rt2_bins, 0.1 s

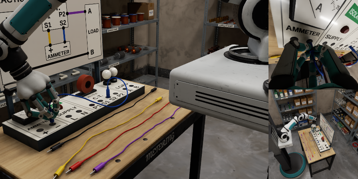R 577 237 881, -25 -39 -89, -40 -79 46, 7, tips 0 -23 143, 11 -4 146, 4 3 143, -5 3 144, -9 -5 146. Base. Camera -137 677 1267, 61 -71 -36, -76 -65 -1

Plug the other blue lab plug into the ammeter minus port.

0 128 128 125 128 128 128 225 128 128 128 128 128 128 128 128 128 128 128 128 128 128 128 128 128 128
